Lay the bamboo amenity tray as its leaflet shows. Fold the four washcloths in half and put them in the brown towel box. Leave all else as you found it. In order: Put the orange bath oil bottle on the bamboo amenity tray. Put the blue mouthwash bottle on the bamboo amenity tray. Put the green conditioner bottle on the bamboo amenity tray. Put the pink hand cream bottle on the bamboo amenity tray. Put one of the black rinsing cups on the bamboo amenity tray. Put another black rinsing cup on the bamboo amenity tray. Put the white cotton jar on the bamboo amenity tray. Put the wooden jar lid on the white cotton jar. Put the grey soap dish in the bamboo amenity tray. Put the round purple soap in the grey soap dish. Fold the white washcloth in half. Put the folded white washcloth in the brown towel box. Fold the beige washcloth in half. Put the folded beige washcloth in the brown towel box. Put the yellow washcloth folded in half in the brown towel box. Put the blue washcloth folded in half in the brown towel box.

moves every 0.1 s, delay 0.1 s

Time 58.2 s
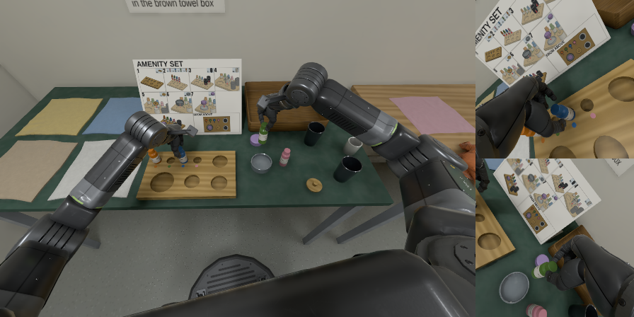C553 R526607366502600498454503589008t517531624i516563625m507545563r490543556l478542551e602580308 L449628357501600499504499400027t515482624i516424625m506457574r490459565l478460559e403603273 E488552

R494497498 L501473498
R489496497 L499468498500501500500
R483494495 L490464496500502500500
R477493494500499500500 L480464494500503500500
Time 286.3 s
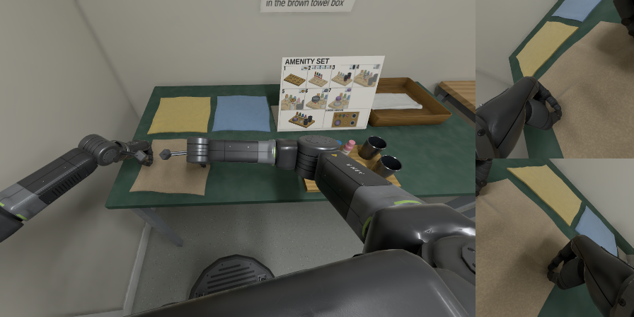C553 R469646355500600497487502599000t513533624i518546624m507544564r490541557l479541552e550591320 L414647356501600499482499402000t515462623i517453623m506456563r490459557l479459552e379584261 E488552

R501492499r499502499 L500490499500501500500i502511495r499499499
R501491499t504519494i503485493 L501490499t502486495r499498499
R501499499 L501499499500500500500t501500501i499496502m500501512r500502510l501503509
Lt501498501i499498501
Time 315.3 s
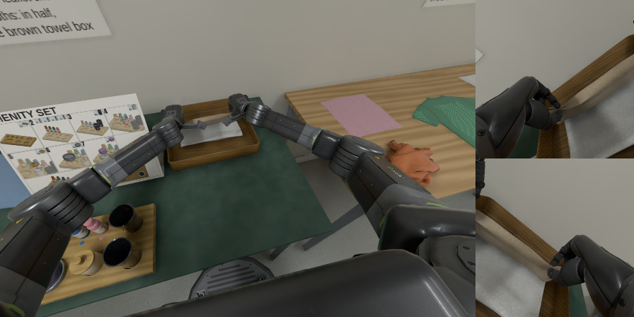C553 R496630409481589542462454580000t514537624i516555625m506545563r490543556l478542551e573590318 L443631395492588546518547414000t514465624i518446625m507455563r489457556l478458551e407592285 E488552

R504510483497500499500 L504511483497500500500
R505510483497500498500 L504511483496500500500
R505511483497500498500 L505511484496500499500i501513495
R505511483497500498500 L505511483496500499500
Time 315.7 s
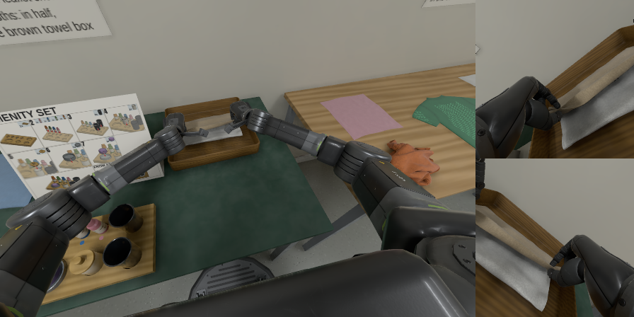C553 R498635403483591538461458582000t514537624i516555624m506545563r490543556l478542551e577592315 L444636389492590542519543412000t514465624i518446625m507455563r489457556l478458551e406595283 E488552

R505511484497500499500e509501497 L504510483497500499500e495502495
R505508484497500499500e508499498 L504508484497500499500
R505508485496500498500 L503507485496500500500
R504507485496500498500 L503505486496500500500
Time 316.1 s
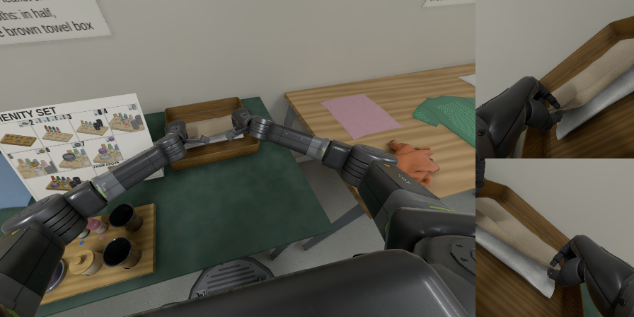C553 R500640396484593534461462584000t514537624i516555624m506545563r490543556l478542551e581593313 L446640382493592538519538410000t514465624i517447625m507455563r489457556l478458551e404596280 E488552

R503506486497499499500t502516494 L502505487497500499500i502513495
R503505488498499499500 L502504488497500499500
R503503490498500499500 L502503490t503484495
R501502492498500499500 L502502492498500500500
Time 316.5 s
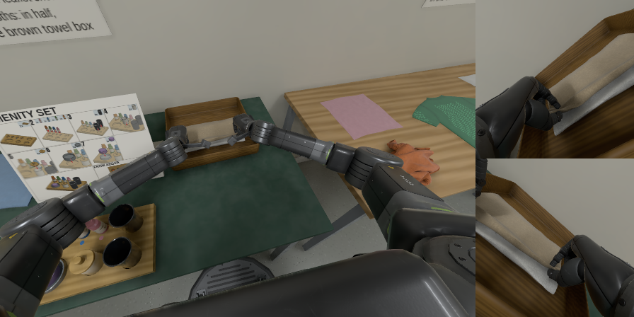C553 R502643391486594530459466585000t514537624i516555624m506545563r490543556l478542551e583593312 L447642377494594534520534408000t514466624i518447625m507455563r489457556l478458551e403597279 E488552

L501502494
R500500498
hold
Li501514494
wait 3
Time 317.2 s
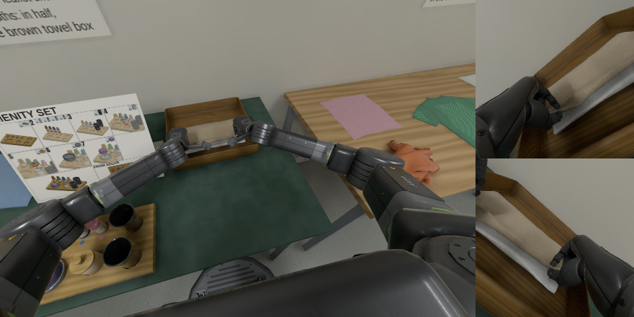C553 R502643390486595529459468585000t514537624i516555624m506545563r490543556l478542551e584593312 L448643376494594533520533408000t513466624i517447625m507455563r489457556l478458551e402597278 E488552

R500500500
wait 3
Rt502514495i502489496m500500501 Lt503485495i502511495m500500501r500500501
Rt501505498i500497499m500498503r500500503l501498502 Lt502493498i500502499m500502503r500501504l501502503
Rt501496500i499507501m500499506r501496506l501498506 Lt502502500i499492501m500500506r501502508l501502506
Rt501492500i499510501m500499506r500498505l501498507 Lt502506501i499489501m500501506r500501506l501502507
Rt501491500i499510501m500500505 Lt502506500i499489500m500500505
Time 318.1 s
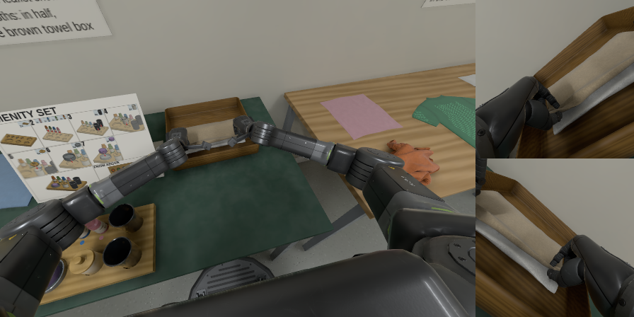C553 R502643390486595529459468585000t514536624i516556625m506544566r490542559l479540554e584593312 L448643376494594533520533408000t514466624i516445625m507456566r490459559l478460554e402597278 E488552

Rt500492500i499508500m500500502r500500502l500500503 Lt501506500i499491500r500500502l500501503
Rt500493500i499506500m500500502r500500502 Lt501505500m499500502r500500502
Rm500500502r500500502 Lt500505500i499500500m499500502r500500502
R500498498t500498501i500501500m500500504r500500503 L500498499t500501501i500501500m500500503r500501502
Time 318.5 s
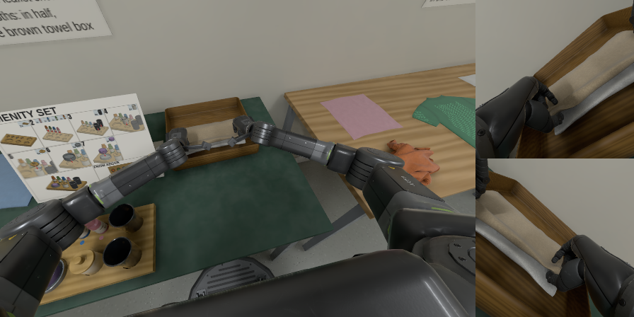C553 R502643390486595529459468585010t515530624i515567625m506544570r490541563l479539559e584593312 L448643376494594532520533408011t515470624i515433625m507456571r490459564l478461559e402597278 E488552

Rt500507499i501492498m500500502r500500501l500500499 L500497499t500493499i501507499m500500501r500501500l501500499
R500497498t501513498i502486497m500500498r500500498l501500497 L500496499t501486497i502512497m500500498r500500497l501500497
R499496498t501515496i502485496 L500496499t501484496i502514496m500500497
R499492498m500500497r500500497 L500493498t501490497i501508497m500500497r500500497
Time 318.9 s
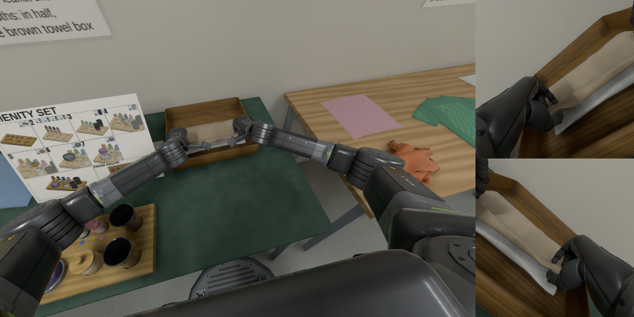C553 R502643390486595529459468585003t515534623i516562624m507544573r490541564l478539558e584593312 L448643375494594532520533408003t516466623i516439624m506457572r490460564l479461558e402597278 E488552

R500488497t501507498i501494498m500500497r500500497l501500498 L501489497t500496499i500503499m500500497r500500497l501499497
R501481494t500503499i500496499m500500497l500500498 L501482494t500499500i500501500m500500497
R502473492t500500501i500499500m500500497r500500497l500500498 L503474491t500501501i500500501m500500497r500500497
R503467489t500499501i500500501m500500497r500501497l500500498 L503468488t500501501i500499501r500499498l500499499e490488501
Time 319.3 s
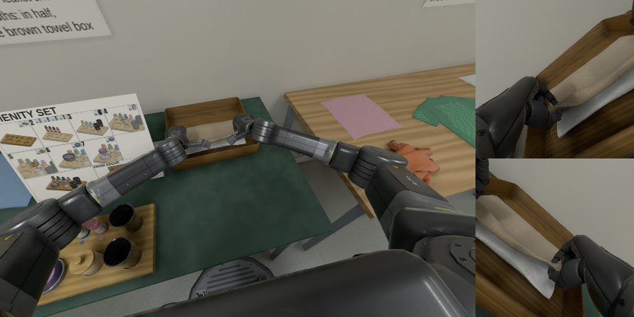C553 R502639388486595529459468585000t515538622i516559623m507544568r490540561l479540555e585592312 L448639374494594533520533408000t515462623i516440624m506456568r490460561l479460555e401596278 E488552

R505464485t500498501i500501501r500501498l500501498 L504464485r500499500
R506463482m500500499r500501500l500501500 L504463483m500500502r500499501l500500501
R505463481m500500502r500500502e514484501 L505463481m500500503r500500502l500501502
R503464478498501499500m500500503r500500503l500500502e510482503 L505465480498501500500m500500503r500500503l500501503
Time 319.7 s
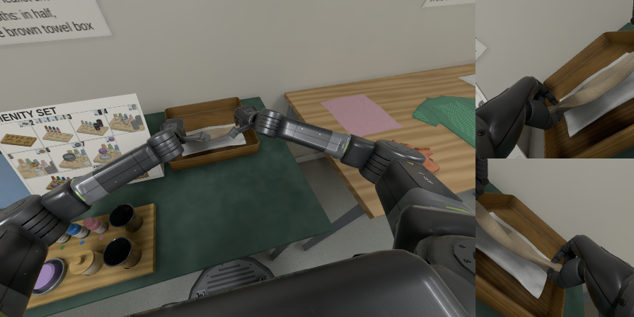C553 R504625383486595529459468585001t515536623i516561625m507544566r490541558l479540553e591587312 L450625369494594533520533408001t515464624i516439625m506456567r490459560l479460554e397592278 E488552

R502465475495501497500t500499500i499501500m500500504r500500503l500499502 L503466479495502499500t500501500m500500503
R500467474492502496500r500500503l501499503 L500468479492504499500r500500502
R499471475489502495500t500499501m500500503 L496471480488506498500m500500502l500500501
R497477478487503494500t500499501r500499502 L493476482486506498500i499500500r500501501
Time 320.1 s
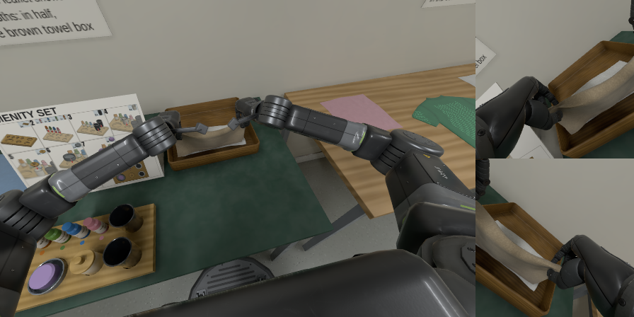C553 R505612374489596524460474588002t515535623i515562625m507544569r490541562l478540556e594580314 L451612361496596528517528406002t515465624i516439625m507457571r490459563l479461557e394587279 E488552

R495481480487503494500l500500501 L492480484486506498500m500500501r500501501l500500501e489479501
R495485483489502495500m499500501 L493484485488505499500
R496488485491502496500t500495500i500503500m499500502r500500502l500500502 L495486486490505499500m500500501r500500501
R498490488492502497500 L497490488491504498500t500506500i500497500m500500502r500500502l500500502
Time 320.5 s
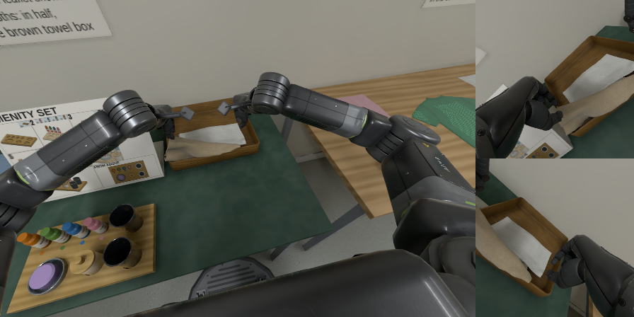C553 R504604365497600508462491592003t515534624i515562625m507544571r490540564l479539557e590574318 L448604353499600510510510401003t515465624i515438625m507457572r490460564l478461558e390579279 E488552

R498491489493501497500m500500502 L497492491493503499500
R499493492495501498500t500498500l500500501 L497495495495502499500
Rm500500501 L499497497
Ll501500500
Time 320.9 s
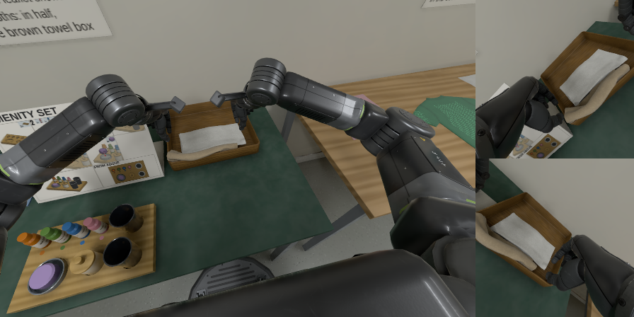C553 R503601361501600499464502593009t515530624i516565625m506544574r490540565l479539559e586572321 L447601349501600500505500400009t515471624i515436625m507457574r490460566l478461560e388576279 E488552

hold
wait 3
L500500500
hold
hold
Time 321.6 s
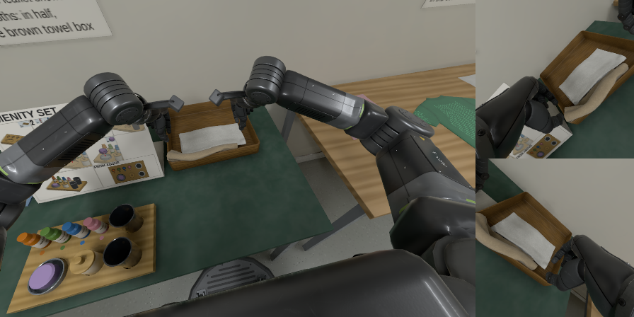C553 R503600360501600498464502593010t515529624i516565625m506544574r490540566l479539560e586571321 L447601349502600499505499400010t515471624i515436625m507457574r490460566l479461560e388576279 E488552

hold
R497506500502499502500t500496500i499504500 L502507498502501500500t500504500i500496500
R494514501503498504500t500490500i499509500 L503515498505501499500t500510500i500490500
R493521503504496507500t500485500i499514500 L504523498507501498500t500515500i500485500
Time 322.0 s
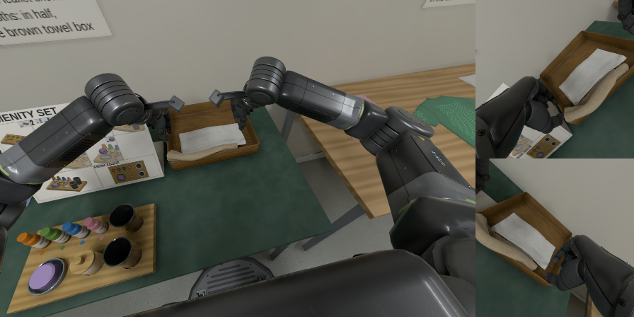C553 R503601361500600499464501593011t515529624i515565625m506544574r490540566l479539560e586572320 L448602349502600500505500400011t515472624i516435625m507457574r490460566l479461560e388577278 E488552

R492524505505496508500t500485500i500515500e510516491 L504526498508502498500t500515500i499485500
R492524505506496508500 L504526498508502498500
R491522504505496508500 L504524498508502498500
R492519503504497507500 L503521498507501498500
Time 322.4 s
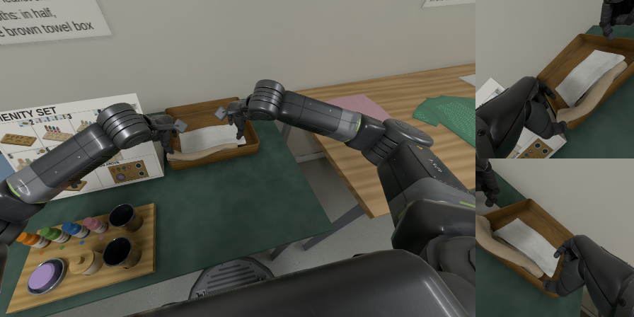C553 R499610363490599505459492591035t515513624i515582625m506544574r490540566l479539560e589578317 L449612350504599510503510401035t515488624i515418625m507457574r490460566l479461560e387583273 E488552

R493516502504498506500 L503519498506501498500
R495512502504498505500 L503514499505501498500
R497509501503498504500 L503510498e499504494
R499505500 L502505498502500499500
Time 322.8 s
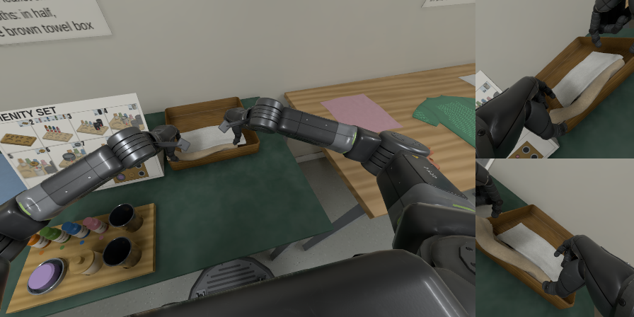C553 R496618365482598510457483588037t515511624i515583625m506544574r490540566l479539560e590584314 L451620350507598518501518402038t515490624i515417625m507457574r490460566l479461560e386589268 E488552

L501501499501500500500
hold
hold
hold
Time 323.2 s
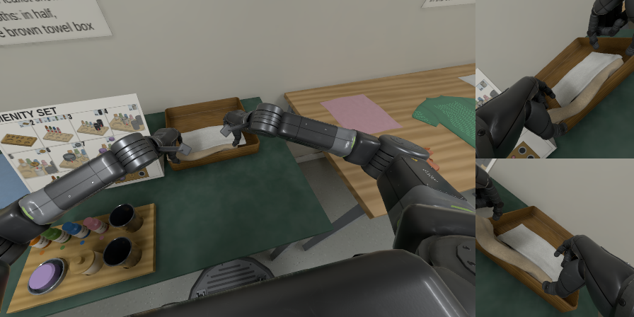C553 R495619365480597511456481588037t515511624i515583625m506544574r490540566l479539560e591585313 L451622350508598520501520402038t515490624i515417625m507457574r490460566l479461560e386590267 E488552

L500504500499500500500
L499509501497500500500
L499514502495500500500
L499514502495500500500
L500513502496500500500
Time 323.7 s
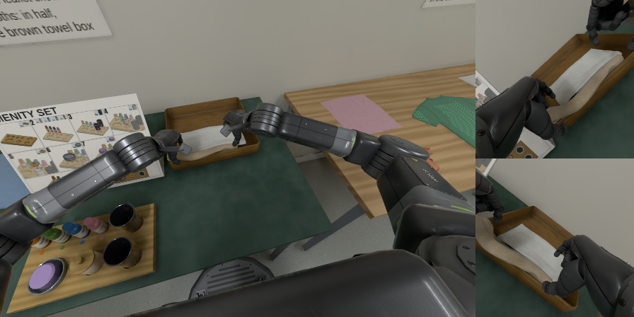C553 R495619365480597511456481588037t515511624i515583625m506544574r490540566l479539560e591585314 L451625350508598516501516401038t515490624i515417625m507457574r490460566l479461560e386590268 E488552

L500511501497500500500
L500509501497500500500
L500506501
L500503501499500500500
